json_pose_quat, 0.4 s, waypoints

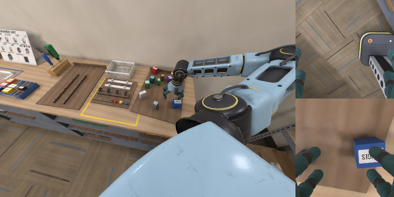R 305 -436 895, 7 -7 -100, -73 -68 0, 64, tips 18 -40 131, 19 40 131, -19 40 131, -19 -40 131. L 377 426 1142, 0 0 -100, 0 -100 0, 112, tips 19 66 131, 19 -66 131, -19 -66 131, -19 66 131. Base. Head -41 53. Camera 108 -49 1399, 45 -40 -80, -66 -75 0
{"right": {"position": [0.305, -0.436, 0.895], "rotation": [0.017, 0.916, -0.399, 0.045], "gripper": 0.064, "thumb": [0.018, -0.040, 0.131], "index": [0.019, 0.040, 0.131], "middle": [-0.019, 0.040, 0.131], "ring": [-0.019, -0.040, 0.131]}, "left": {"position": [0.377, 0.426, 1.142], "rotation": [0.001, 1.000, 0.000, -0.001], "gripper": 0.112, "thumb": [0.019, 0.066, 0.131], "index": [0.019, -0.066, 0.131], "middle": [-0.019, -0.066, 0.131], "ring": [-0.019, 0.066, 0.131]}, "base": [0.000, 0.000, 0.000], "head": [-0.724, 0.921]}

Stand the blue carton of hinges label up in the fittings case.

{"right": {"position": [0.265, -0.465, 0.886], "rotation": [0.031, 0.931, -0.355, 0.079]}, "head": [-0.721, 0.920]}
